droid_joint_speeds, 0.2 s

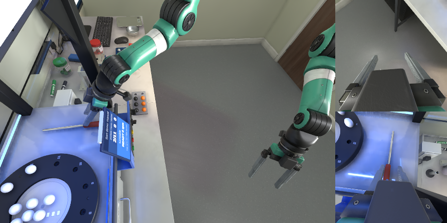R joints 26 16 63 -21 -48 40, 390 -461 264, 35 -47 -81, -82 -57 -3, 38. L joints 0 -6 78 0 -43 0, 329 200 200, 48 0 -88, 0 -100 0, 80. Torso joints 548. Base. Camera 566 -114 760, -53 -15 -83, -37 93 7

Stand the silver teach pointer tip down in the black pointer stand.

[0.05, 0.29, -0.36, 0.16, -0.12, 0.00, 0.53, 0.00, 0.00, 0.00, 0.00, 0.00, 0.00, 0.00, 0.000, 0.000, 0.000, 0.00]
